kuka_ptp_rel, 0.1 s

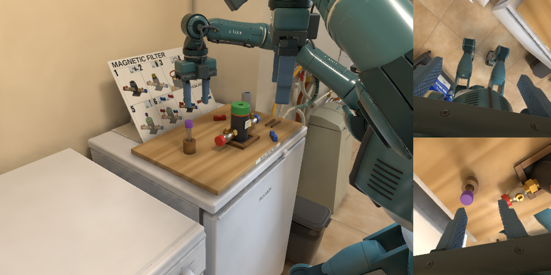R joints 123 28 -112 62 -62 100 81, 549 -225 183, -1 0 -100, -77 -64 1, 46. L joints 136 22 -84 82 133 -115 73, 345 75 331, 0 0 -100, 0 -100 0, 110. Torso joints 256. Base. Camera 391 572 474, 14 -88 -45, -99 -16 0

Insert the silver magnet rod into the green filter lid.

R: PTP_REL {A1 -1.04, A2 -0.98, A3 0.19, A4 -1.31, A5 -0.33, A6 -0.35, A7 -2.44}
